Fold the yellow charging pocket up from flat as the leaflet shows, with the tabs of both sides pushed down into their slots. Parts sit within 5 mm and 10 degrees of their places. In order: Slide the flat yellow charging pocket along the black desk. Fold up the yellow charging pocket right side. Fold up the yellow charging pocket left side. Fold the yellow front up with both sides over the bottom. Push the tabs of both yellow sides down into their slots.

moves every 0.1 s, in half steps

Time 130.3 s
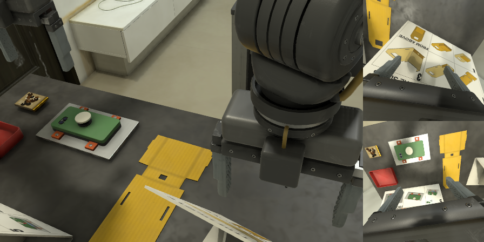C542 R433574380500600500593500463110e396491424 L519582309500600500593500463110e558547373

R500500500500500500489 L500500500500500500493
R504502501500496500500 L503488489491502497500
R510504501500492500478e503494494 L507470470480506495486
R516506501500486500500e506490489 L508456460472508492500
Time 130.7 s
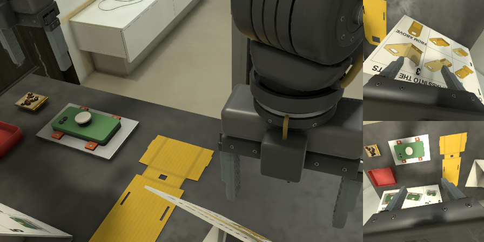C542 R434575380500600500594500466088e397491424 L520578306503600491592494461096e559547371

R518508501500484500489e506490489 L507452462467510491492
R521510504500482500500e507490487 L504452467467510491500
R521508504500480500489e507486487 L498450470469510492492
R521508504500480500500e510478481 L494450475472512492500
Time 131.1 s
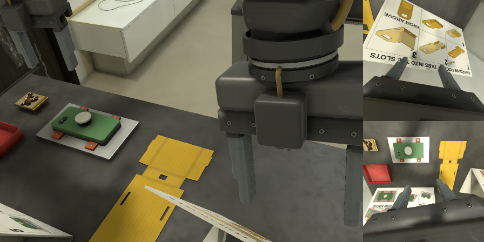C542 R438576380500600500598500479066e398489421 L520567299508594468588479457080e565546367

R523510503500478500489e512480479 L494452477470514490491
R524510501500476500500e514480477 L491456483470514490500
R527510504500476500489e515480479 L490458487470514493491
R527512504500476500500e514488480 L484460493472518495500
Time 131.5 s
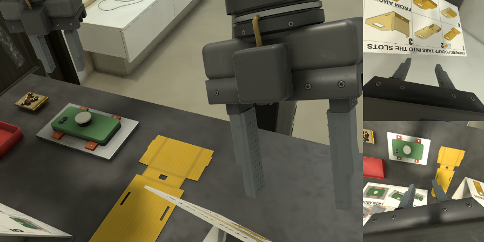C542 R443579381500600500600500496044e401484416 L518558296509585448582464455062e570544363

R527514504500474500489e515498481 L483464497472520495490
R528516505500472500500 L482468502473520493500
R528514505500472500489 L480472506474520495489
R530516507500472500500 L478478512476522496500
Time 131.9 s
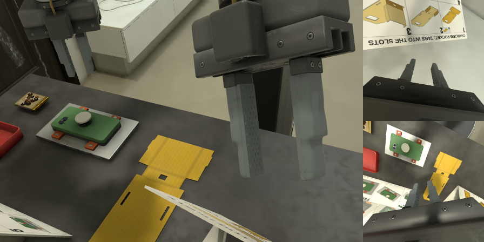C542 R449582382500600500599500516022e404485413 L514552296504573432573451452041e576542359

R531516505500472500489 L478482517477524495489
R531516505500470500500 L478490523479526493500
R533516507500470500489 L475498529480528495487
R533514507500470500500 L475504534484530496500
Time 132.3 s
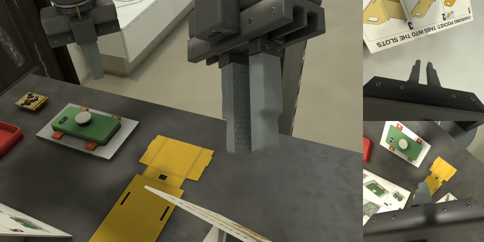C542 R456585383500600500593500536000e408488409 L509550301492562422561441447017e583540355

R533514507500470500500 L476512541487530496490e534498488
R531514505500470500500 L481522548490532496500e535498490
R533516507500470500500 L482530553493534496495
R531514505500470500500 L484538557497534497500
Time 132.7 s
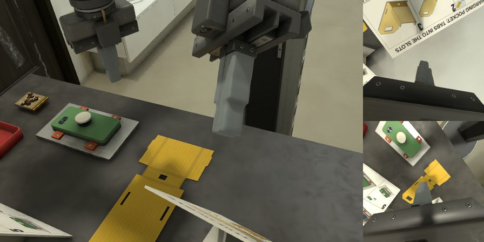C542 R462588384500600500583500555000e412491405 L505555312476557421546435439000e590538352

R531516505500470500500e521508481 L488548564501534496500
R530516504500470500500e525508480 L495556568506534494500
R533516504500470500500e524510481 L501558568508532494500
R531516505500472500500e521512484 L508560569513532496500
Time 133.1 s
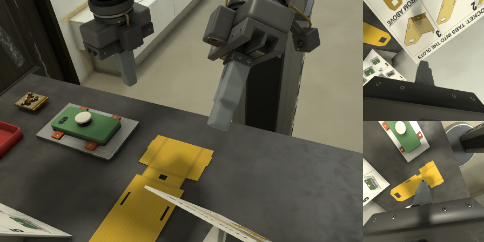C542 R469592385500600500569500572000e417493401 L504566326461561431528436428000e598535350

R530516507500472500500e524514484 L514562575517530494500
R528516505500472500500e524512484 L521562579520528494500
R531514502500472500500 L526562579523526494500
R530514501500474500500 L531560577524524493500
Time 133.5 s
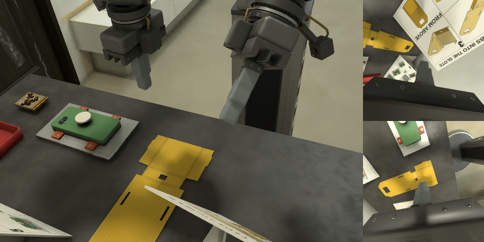C542 R475595386500600500553500585000e423496398 L509579342452571449510447416000e606540354

R527514501500474500500 L535560579525522491500e529526528
R524514504500476500500 L536556577528520491500e526512517
R524514504500476500500 L539552577530518493500e523506514
R524512504500478500500 L541546576531516491500e521504507
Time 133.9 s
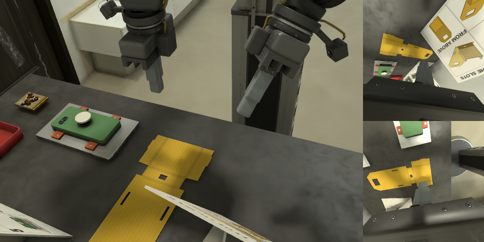C542 R480598387499600500538500593000e428498395 L516590358450582471495464407000e612544359

R523510503500480500500 L542544574531514491500e518500504
R520508503500480500500 L543538573531512491500
R520508503500482500500 L546532573532510490500
R517508503500484500500 L545524572532510490500
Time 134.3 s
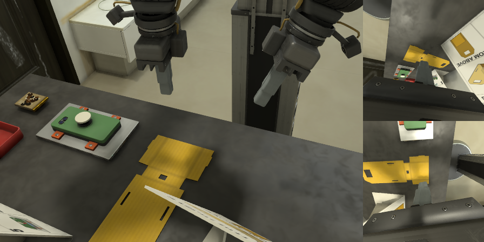C542 R484600387499600500525500597000e432500393 L526598373454589494486486402000e617544360

R516508504500486500500 L543522570532510490500
R511506503500490500500 L532516551524506493500
L514506525513502496500
hold
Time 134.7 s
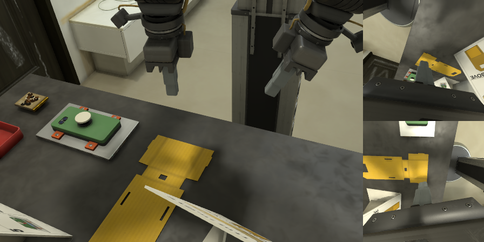C542 R486601387499600500519500598000e434501392 L531600382458590508482500402000e619544361

hold
hold
hold
hold
B503500494
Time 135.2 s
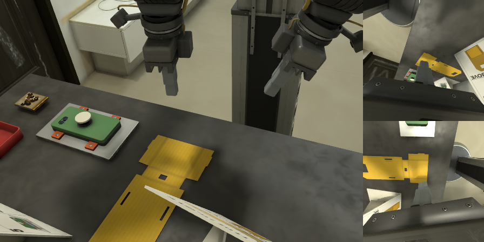C542 R486601387499600500519500598000e434501392 L531600382458590508482500402000e619544361

B509500480
R497500500 B517499462
L493502496 B523499448
B527499441
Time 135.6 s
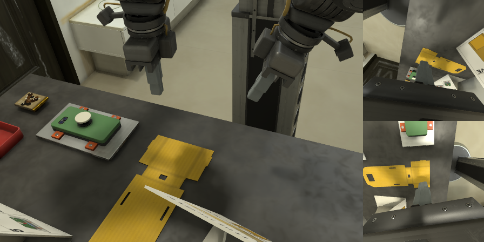C542 R476600388499600500529500596000e425501397 L520600378459590512472500404000e605544348

R494502498 L494500498500502500500 B527499441
B525499445
B518499459
B510500478
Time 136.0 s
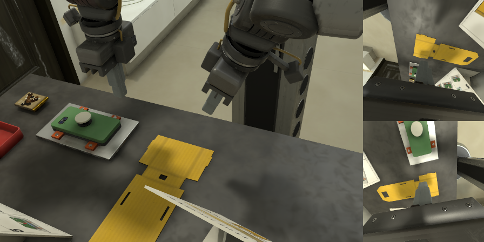C542 R459601390500600500543500590000e411501408 L501600373462590519457500410000e582544330

L505500503
R506498501 L508500502
R506498501500498500500 L506500501500498500500
hold
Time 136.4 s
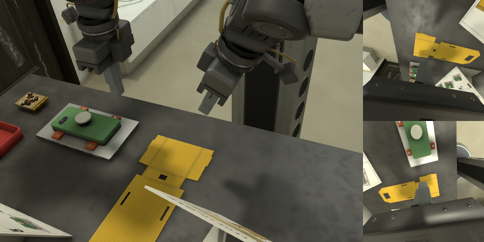C542 R459601390500600500544500590000e410501408 L501600373461590519456500410000e580544329

hold
hold
L500498500
hold
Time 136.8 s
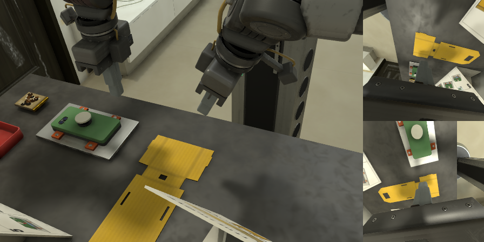C542 R459601390500600500543500590000e410501408 L500600373462590519457500410000e580544329

hold
hold
hold
R500510500e500510500 L500510500e500510500
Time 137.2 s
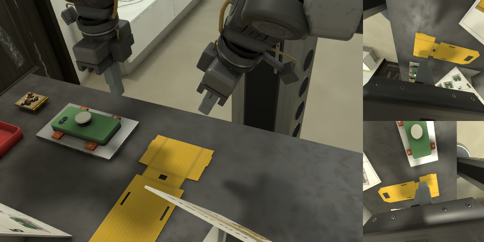C542 R459601390500600500543500590000e410501408 L501600373462590519457500410000e580544329

R500526500e500526500 L500526500e500526500
R502544501e500542500 L502544501e502542501
R500552500e502552501 L500552500e504550505
R500554500e501552503 L500554500e504550505
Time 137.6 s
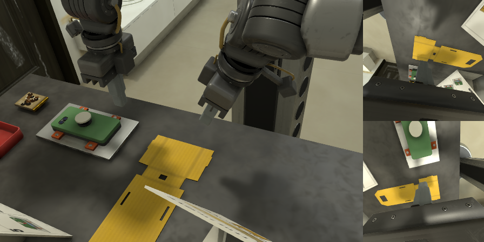C542 R459609390500600500543500590000e410508408 L501608373462590519457500410000e581551330

R500550500e499548502 L498550499e503546504
R500542500e500542500 L500542500e500542500
R500538500e500540500 L500538500e498542499
R500532500e498536499 L500532500e494538494
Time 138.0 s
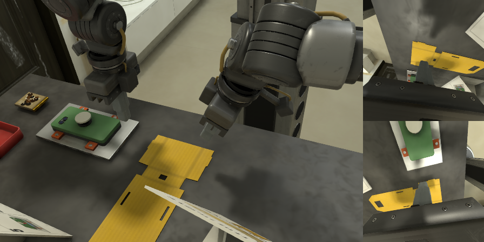C542 R459618390500600500543500590000e410518408 L501618373462590519457500410000e581561330

R500520500e498524499 L500520500e492526493
R500506500
hold
hold
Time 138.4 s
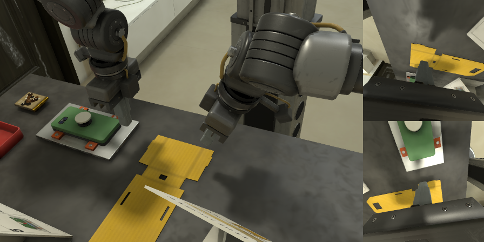C542 R459621390500600500543500590000e410521408 L501620372462590519457500410000e580564329

hold
hold
R501508498 L492508502
R502516497 L484514505501500503500
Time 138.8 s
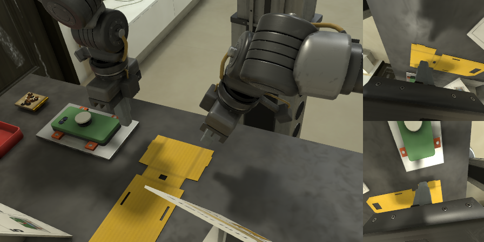C542 R459621390500600500543500590000e410521408 L500621373462590519457500410000e580564330

R504522497 L476520507503500504500
R505524496 L471524507502500505500
R504526493 L467526509503500506500
R502528492499500502500 L466526511503500506500
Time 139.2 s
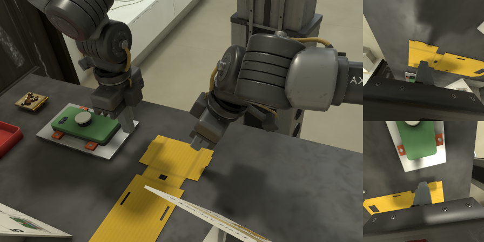C542 R460626389500600500543500590000e412525408 L494625374459589520457500410000e579568333

R503530495 L465528510503500506500
R505532496 L465530510502500505500
R506532494 L465530510502500505500
R506530494502500501500 L466528511503500506500
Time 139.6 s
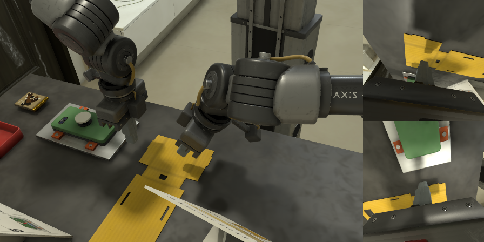C542 R461633388499600500543500590000e414530408 L487631376455587522456500410000e577572338

R504528493 L468526512503500506500
R503526495 L470522509502500505500
R500522496 L474520506502498505500
R500518496 L478516506502498505500
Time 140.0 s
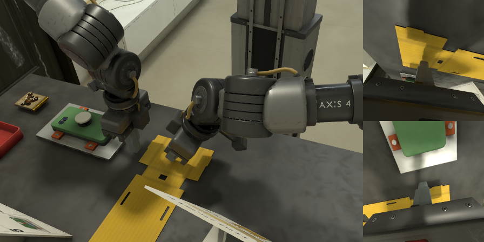C542 R461638386499600501543500590000e417534408 L481636378452585524456500410000e574575342

hold
L497502501
hold
L500500500
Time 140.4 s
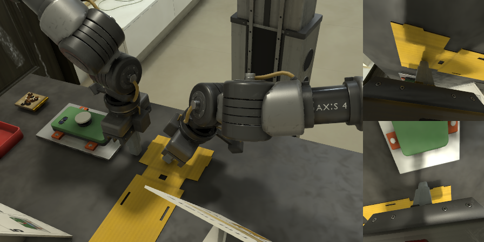C542 R461639386499600501543500590000e417535408 L479638378451584524457500410000e574576343

R500500500
L499502502
L499506502
L500508500
L500510500
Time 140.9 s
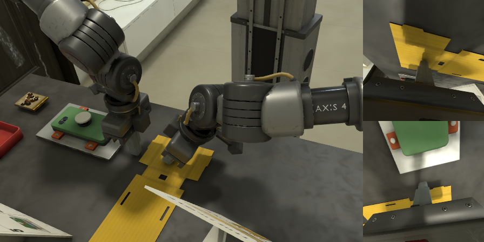C542 R461639386499600501544500590000e417535408 L479639379451584524457500410000e574576344

L500510500
L500512500
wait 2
L500510500
hold
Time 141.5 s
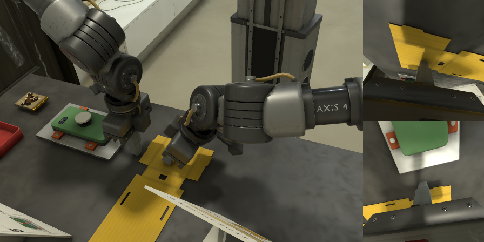C542 R462639386499600501543500590000e417535408 L479639379450583524457500410000e574576344

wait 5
R498502499e503496495
hold
R500502500
R500502500
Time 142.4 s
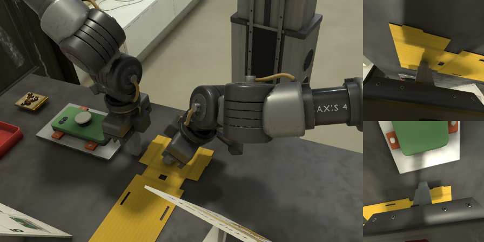C542 R462639386498600501543500590000e418534407 L479639379450583524457500410000e574576344

R500504500
R498504499
hold
R498502499
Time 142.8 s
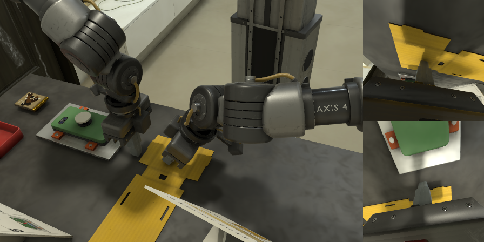C542 R461640386499600501544500590000e418534407 L479639379450583524457500410000e574576344

hold
R500502500
R500502500
hold
R498502499
R500504500
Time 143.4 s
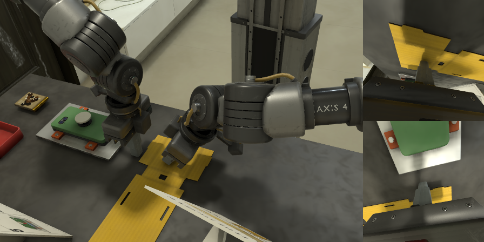C542 R462640386499600501544500590000e418535407 L479639379450583524457500410000e574576344

hold
hold
R498500499
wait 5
R500500500
R501500498
R503500499
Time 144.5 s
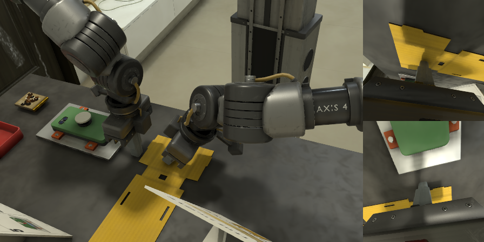C542 R462640386498600501543500590000e418535407 L479639379450583524457500410000e574576344

hold
R501502498
hold
R501500498
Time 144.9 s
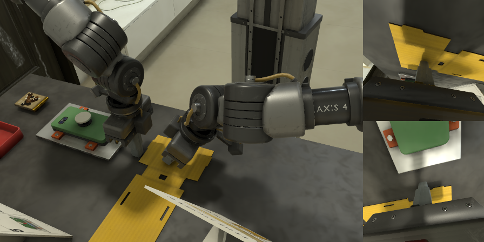C542 R462641386498600501543500590000e418535407 L479639379450583524457500410000e574576344

hold
hold
R499500497
R501500498
hold
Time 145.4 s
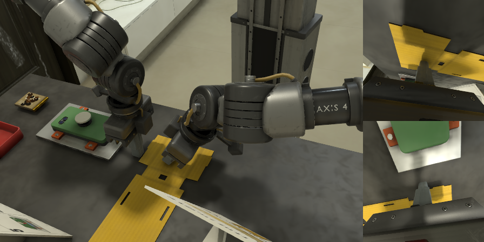C542 R463640386498600501543500590000e419535407 L479639379450583524457500410000e574576344

hold
R500500500
hold
R501502498
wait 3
R501500498
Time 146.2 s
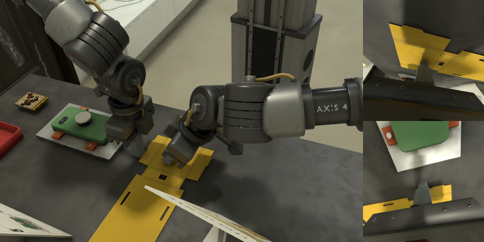C542 R463641386499600501543500590000e419535407 L479639379450583524457500410000e574576344

hold
hold
hold
R501500498
hold
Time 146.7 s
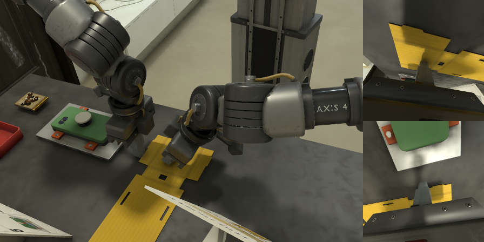C542 R463640385498600501543500590000e419535406 L479639379450583524457500410000e574576344

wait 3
R501502498
hold
R503500499
hold
hold
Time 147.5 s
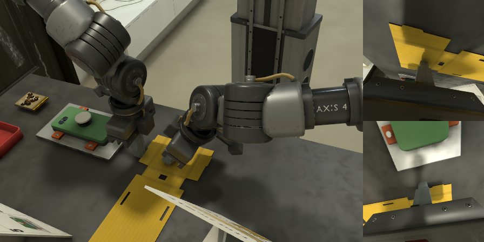C542 R463641385498600501544500590000e420535406 L479639379450583524457500410000e574576344

R504500497500500500500
hold
R503500499
hold
R503498499
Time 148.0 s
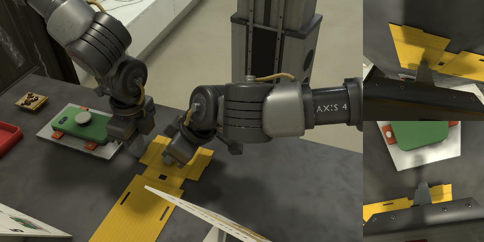C542 R463641385498600501544500590000e420535406 L479639379450583524457500410000e574576344

R504496497
R504496497
R504496497
R504494497
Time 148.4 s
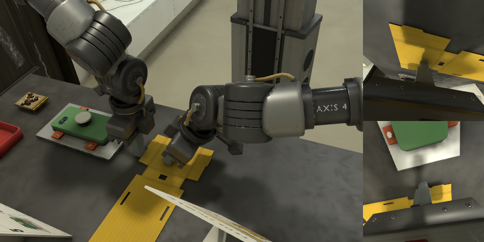C542 R463640385497600501544500590000e420535406 L479639379450583524457500410000e574576344

R504494497
R504496497
R500496500
R501496498
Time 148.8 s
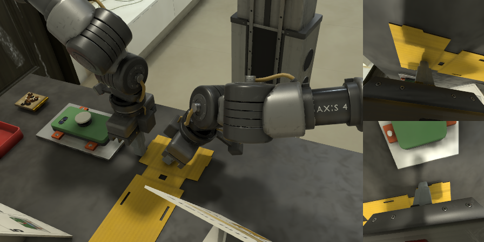C542 R464639385498600501544500590000e420534406 L479639379450583524457500410000e574576344

R502496497
R504498497
R504496497
R504496497
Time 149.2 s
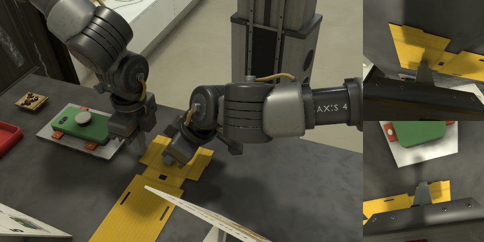C542 R465638385498600501544500590000e420534405 L479639379450583524457500410000e574576344

R504496497
hold
hold
hold
R492504502
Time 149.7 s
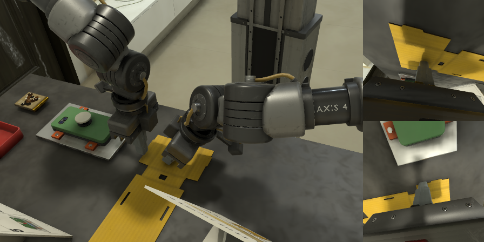C542 R465637385498600501544500590000e420534405 L479639379450583524457500410000e574576344

R488506505
R485508506
R486510504
R492512502
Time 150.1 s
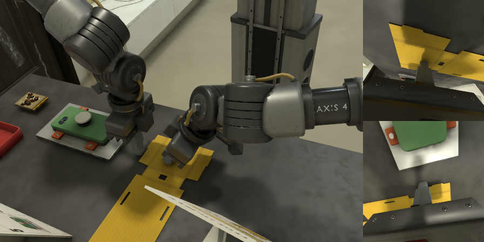C542 R463639386498600501544500590000e419534406 L479639379450583524457500410000e574576344

R496512503
R498508499
R498506499
R502502497
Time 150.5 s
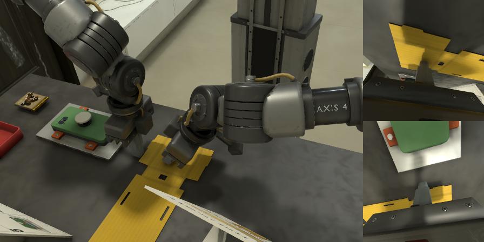C542 R463641386498600501544500590000e419535407 L479639379450583524457500410000e574576344

R502502497
R502502497
R503502499
hold
